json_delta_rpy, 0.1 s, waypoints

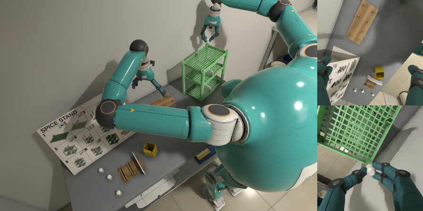R 568 -232 290, 8 9 -99, 73 68 12, 8, tips 0 -13 144, 12 13 146, -12 11 145. L 417 278 277, -1 0 -100, -88 -47 1, 126, tips 0 88 137, 12 -87 138, -12 -87 138. Base. Camera -174 498 883, 60 -26 -76, -52 -85 -12

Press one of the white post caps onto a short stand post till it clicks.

{"right": {"position": {"x": 0.0, "y": 0.0, "z": -12.0}, "grip": 0.00, "thumb": {"thumb_x": 0.0, "thumb_y": 17.2, "thumb_z": -8.1}, "index": {"index_x": 0.0, "index_y": -17.0, "index_z": -7.1}, "middle": {"middle_x": 0.0, "middle_y": -11.1, "middle_z": -5.0}}, "left": {"position": {"x": 0.8, "y": -0.2, "z": 0.7}, "thumb": {"thumb_x": 0.0, "thumb_y": -0.2, "thumb_z": 0.6}, "index": {"index_x": 0.0, "index_y": 0.1, "index_z": 0.9}, "middle": {"middle_x": 0.0, "middle_y": 0.1, "middle_z": 0.1}}, "base": {"forward": -0.2, "left": 0.0, "turn_left": 0.0}}
